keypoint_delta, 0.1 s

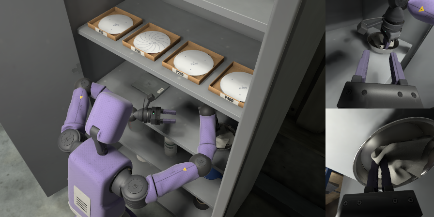R 212 1077 780, 22 98 -1, 89 -20 41, 6. L 40 986 825, 100 5 -5, -5 -1 -100, 37. Camera 1110, 0 75 66, 100 0 0

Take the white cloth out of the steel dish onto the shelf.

R497486500517496505507496500 L500500500
